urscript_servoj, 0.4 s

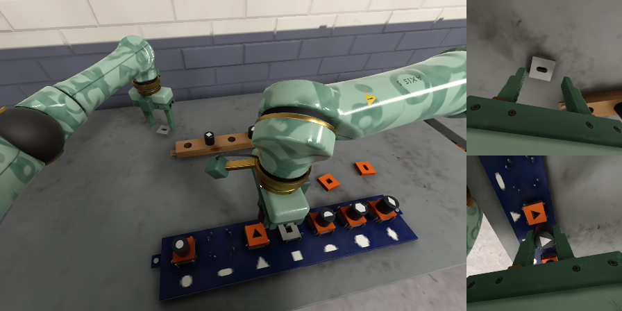R joints 110 25 -92 132 -116 104 -26, 326 -62 107, 1 0 -100, 98 17 1, 29. L joints 89 20 -69 45 110 -116 -131, 661 234 43, 0 -1 -100, -21 -98 1, 60. Torso joints 269. Base. Head 0 49. Camera 173 0 441, 66 0 -75, 0 -100 0
servoj([1.9170, 0.4307, -1.6119, 2.2980, -2.0193, 1.8071, -0.4512]) # right
rq_move(187) # right
servoj([1.5591, 0.3428, -1.2048, 0.7830, 1.9134, -2.0200, -2.2834]) # left
rq_move(116) # left
set_torso([0.269])
set_base([0.000, 0.000, 0.0000])
set_head([0.0013, 0.8514])

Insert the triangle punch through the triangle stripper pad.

servoj([1.8807, 0.3679, -1.6269, 2.3192, -2.0595, 1.7830, -0.3892]) # right
rq_move(210) # right
servoj([1.5550, 0.3204, -1.1992, 0.7200, 1.8752, -1.9822, -2.3456]) # left
set_base([0.000, 0.000, 0.0001])
set_head([0.0039, 0.8507])
